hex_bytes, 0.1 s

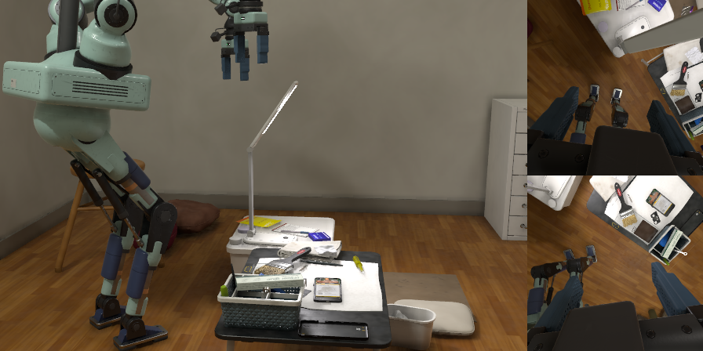R -35 45 1712, 0 100 0, 60 0 -80, 94. L -96 113 2087, 0 100 0, 60 0 -80, 94. Camera 914, 0 21 98, 100 1 0

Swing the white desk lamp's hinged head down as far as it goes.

7F0803829800800800000800800800800800800000
